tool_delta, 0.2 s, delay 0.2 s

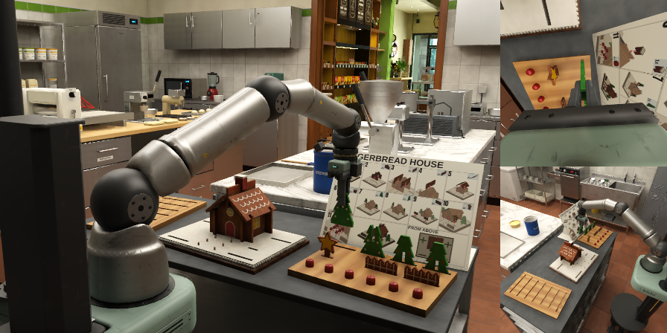R 266 369 1325, 0 100 0, 61 0 80, 8. Base. Camera 525, 0 20 98, 100 -1 0

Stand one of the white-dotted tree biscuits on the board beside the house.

R566507437498498500501 B500500500
